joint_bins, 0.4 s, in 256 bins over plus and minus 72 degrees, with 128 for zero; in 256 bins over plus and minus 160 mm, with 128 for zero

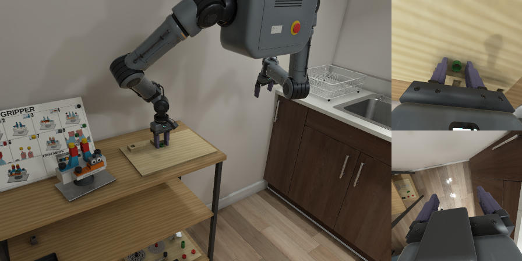R joints -14 -4 24 113 19 -80 -43, 349 -446 164, 24 -21 -95, -3 -98 21, 94. L joints 32 43 -78 87 -52 -36 121, 330 245 25, 0 0 -100, -7 100 0, 43. Torso joints 775. Base. Camera -788 855 775, 72 -52 -47, -57 -82 4

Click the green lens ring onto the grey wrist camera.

128 128 128 128 128 128 128 255 128 128 128 128 128 128 128 8 128 128 128 128
